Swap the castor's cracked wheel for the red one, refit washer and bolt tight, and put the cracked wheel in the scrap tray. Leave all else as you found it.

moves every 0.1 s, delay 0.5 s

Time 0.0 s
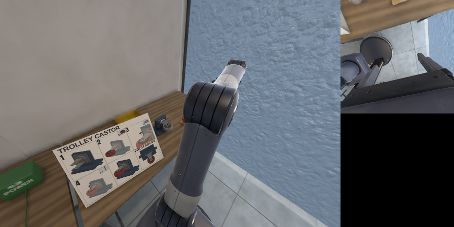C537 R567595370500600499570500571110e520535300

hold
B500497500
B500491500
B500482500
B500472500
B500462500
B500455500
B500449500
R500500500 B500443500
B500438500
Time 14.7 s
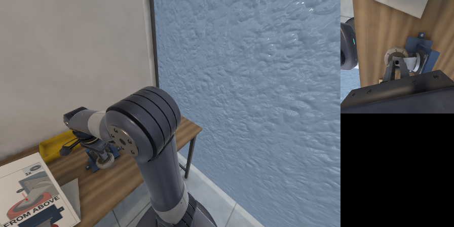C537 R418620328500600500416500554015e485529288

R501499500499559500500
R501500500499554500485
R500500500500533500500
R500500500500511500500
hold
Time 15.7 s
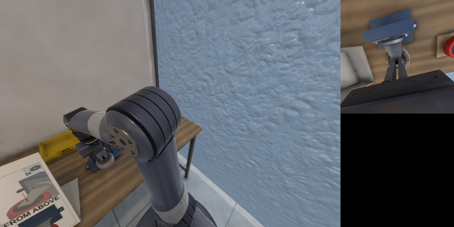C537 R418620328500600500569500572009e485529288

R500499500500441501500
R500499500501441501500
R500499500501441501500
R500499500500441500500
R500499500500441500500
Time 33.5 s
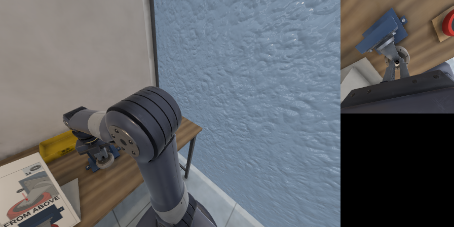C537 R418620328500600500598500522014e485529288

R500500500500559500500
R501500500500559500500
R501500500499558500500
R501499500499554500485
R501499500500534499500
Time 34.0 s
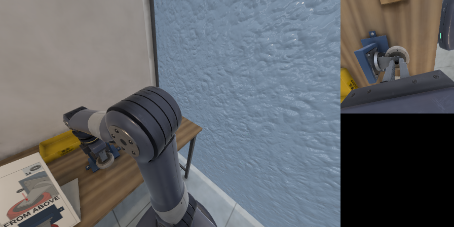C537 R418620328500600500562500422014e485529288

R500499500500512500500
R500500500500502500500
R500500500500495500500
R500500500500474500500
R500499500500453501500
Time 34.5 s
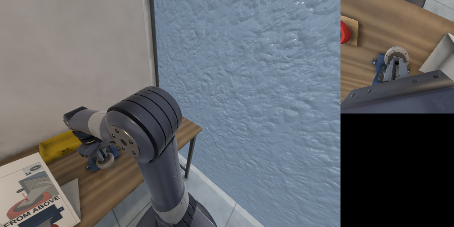C537 R418620328500600500471500404009e485529288

R500499500500443501500
R500499499500441501500
R500499499500442500500
R500499499500441501500
R500499499500441501500
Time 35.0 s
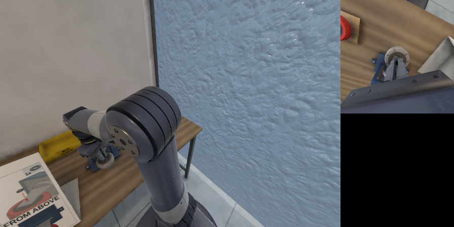C537 R418620328500600500506500400008e485529288

R500499499500441501500
R501499499500442500500
R501499499500441500500
R501499499500442501500
R501499499500442501500
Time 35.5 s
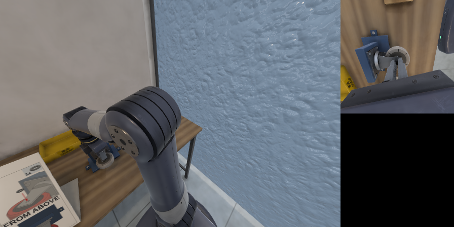C537 R418620328500600500593500463008e485529288

R501499499500442500500
R501499499500441500500
R501499499500441500500
R501499499501441500500
R501499499501442500500
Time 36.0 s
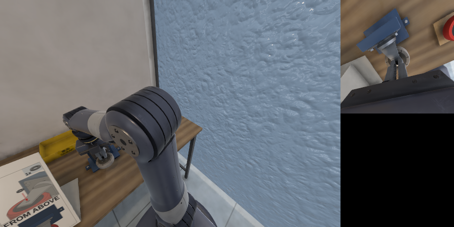C537 R418620328500600500575500567008e485529288

R501499500500441500500
R501499500500441500500
R501499500500442500500
R501499500500441501500
R501499500500441501500
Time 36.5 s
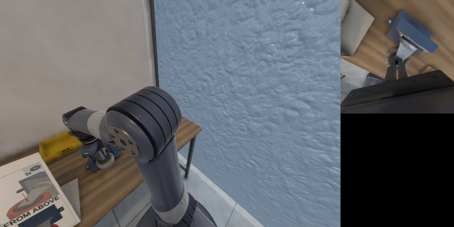C537 R418619328500600501473500596008e485529288

R501499500501441500500
R501498500501442500500
R501498500500442501500
R501498500500445501500
R501499500500466500500
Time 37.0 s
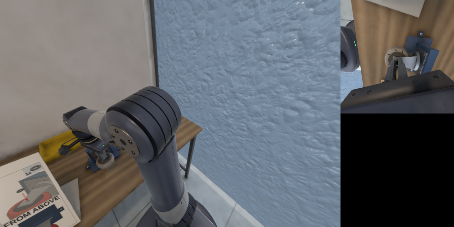C537 R418619328500600500401500516008e485529288

R500500500500489500500
R500500500500498500500
hold
R501499500
R501494500
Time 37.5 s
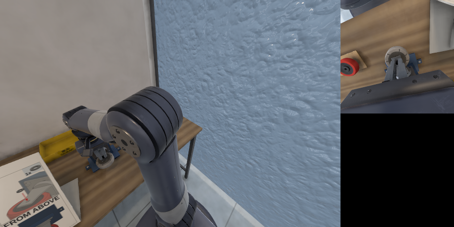C537 R418619328500600500430500429008e486529288

R501489500
R501483500
R501478501
R501475501
R502476502500501500500
R508481507500504500500
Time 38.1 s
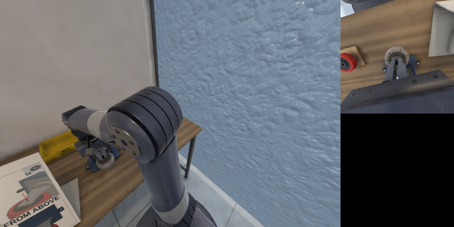C537 R418617328500600500431500428008e487529287

R514487512500508500500
R522494520500512500500
R528501526500515500500
R532506529500518500500
R533508531500519499500
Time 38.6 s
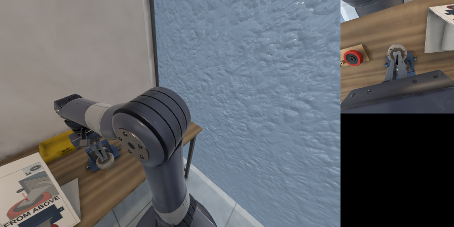C537 R418605329500600500430500429008e490528286

R533508531500519499500
R534509531501519500500
R534509531501519500500
R534509532500519499500
R533509531500518499500
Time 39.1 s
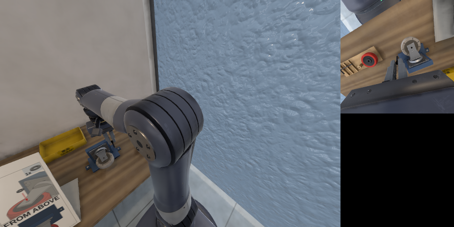C537 R432605341499600500413499450008e494528286

R534509531501519499500
R533509530501519500500
R531510529500518500500
R527511526500515499500
R521511520501511499500
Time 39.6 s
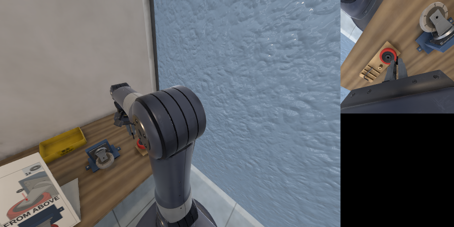C537 R451610358500600499401500484008e494528290

R513511512501507500500
R507510506500504500500
hold
hold
hold
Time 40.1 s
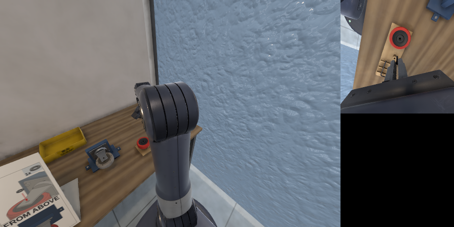C537 R468615373500600499401500517008e494529298

hold
R500500500
R499501499
hold
hold
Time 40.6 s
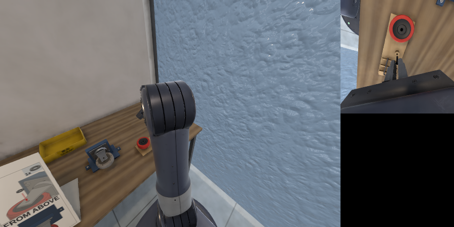C537 R470619376500600500402500522008e494530300

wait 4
R501500500
R501502500
R501504500
R501505500
R501505500
R501504500
R501504500
R500505500
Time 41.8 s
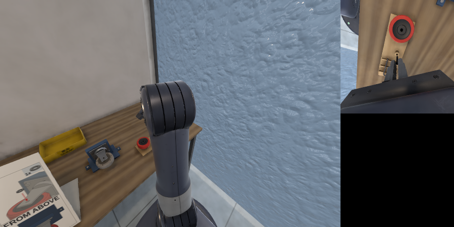C537 R470620375500600500402500522008e494530300

R500505500
R501505500
R501505500
R500505500
R500504500
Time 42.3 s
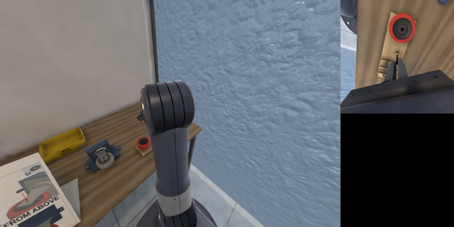C537 R470622376500600500402500522008e493530301

R500504500
R500505499
R500505499
R501505500
R501505500
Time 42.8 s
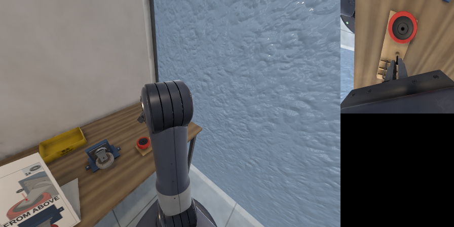C537 R470625376500600500402500522008e493531303

R500505500
R500505500
R500504500
R500503500
R500503500
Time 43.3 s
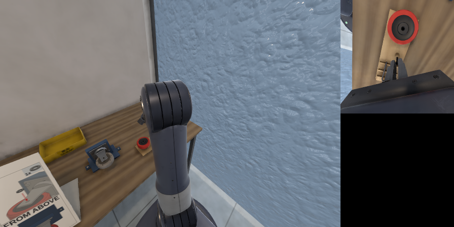C537 R470628376500600500402500522008e493531304

hold
hold
hold
R501499499500500500515
R501499499500500500510
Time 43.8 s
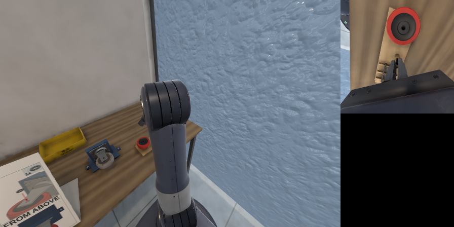C537 R470631376500600500402500522008e492531305

hold
R500500500
R500497500
R500492500
R497487496501504500500
R491483492501510500500
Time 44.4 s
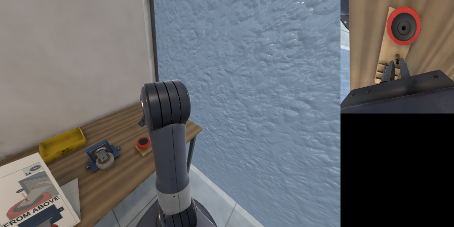C537 R470631376500600500402500522018e492531305

R484482484500519500540
R475483477499529500540
R468485470499537500540
R463486465499543500540
R461487463499546500540
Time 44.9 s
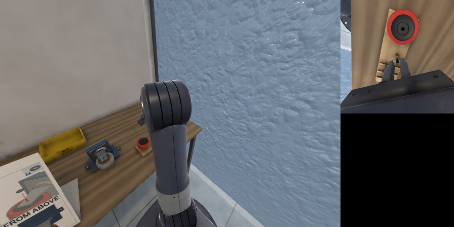C537 R469627374500600501404500526018e493530301

R460488462499547500540
R460488462499547501538
R460488462499547501500
R460490463499547500500
R461494464499547500500
